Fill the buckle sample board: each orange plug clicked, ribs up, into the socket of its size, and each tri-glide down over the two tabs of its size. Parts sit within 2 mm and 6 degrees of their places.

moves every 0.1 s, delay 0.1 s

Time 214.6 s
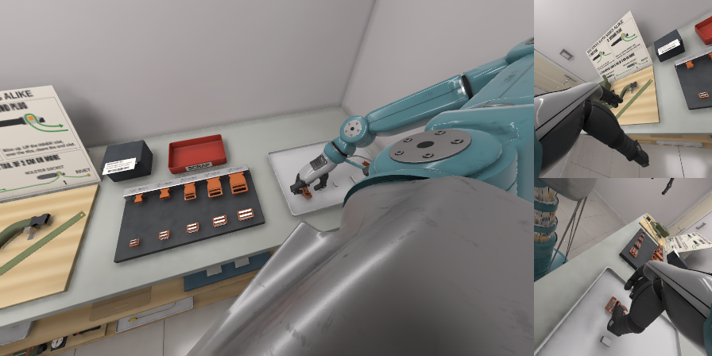C551 R530622334500600500404500474023t516521607i517573607m506543574e598525320 L385573255500600500575500434096t515512623i521394624m504394625e393575187 E451552

R501508501
R500509501
R500509501
R501507501
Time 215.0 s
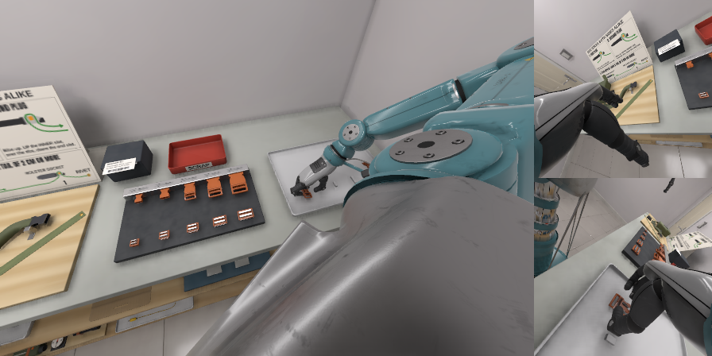C551 R530625334500600500404500474023t516521607i517573607m506543574e597527322 L385573255500600500575500434096t515512623i521394624m504394625e393575187 E451552

R500505500
R499504499
hold
hold
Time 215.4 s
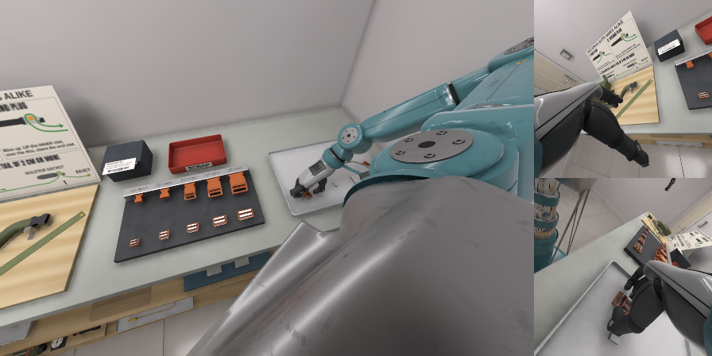C551 R530628334500600500404500474023t516521607i517573607m506543574e597528323 L385573255500600500575500434096t515512623i521394624m504394625e393575187 E451552

hold
R501502500
R501504500
R500504501
R500504500
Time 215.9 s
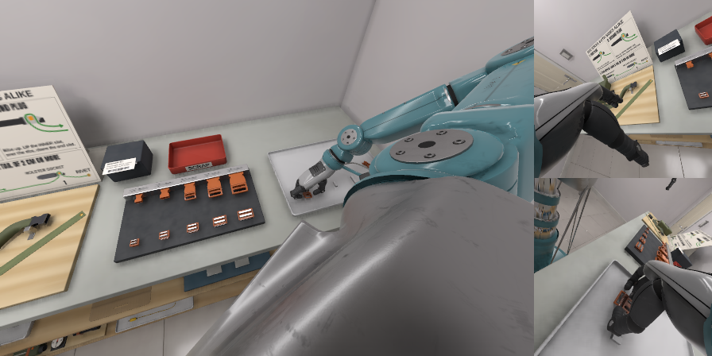C551 R530629334500600500404500474023t516521607i517573607m506543574e596529323 L385573255500600500575500434096t515512623i521394624m504394625e393575187 E451552

hold
R500502499
hold
hold
